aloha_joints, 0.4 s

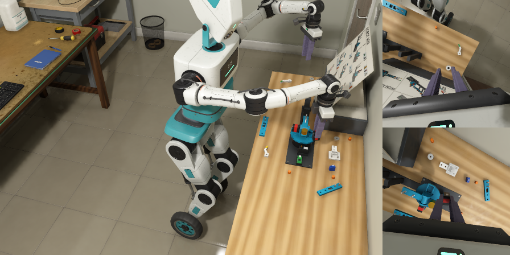R joints 100 6 -97 52 -78 92 19, 577 -49 985, -1 0 -100, 46 -89 -1, 19. L joints 117 74 -96 101 -79 109 -111, 401 420 1063, 0 0 -100, -66 75 0, 33. Torso joints 355. Base. Camera 672 -1340 2110, -36 65 -67, 89 45 -4
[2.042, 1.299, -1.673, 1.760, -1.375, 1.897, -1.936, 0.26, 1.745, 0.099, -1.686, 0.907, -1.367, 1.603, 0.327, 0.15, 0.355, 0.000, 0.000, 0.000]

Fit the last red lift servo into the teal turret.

[2.042, 1.299, -1.673, 1.759, -1.373, 1.896, -1.936, 0.26, 1.743, -0.058, -1.694, 0.827, -1.362, 1.586, 0.704, 0.00, 0.355, 0.000, 0.000, 0.000]
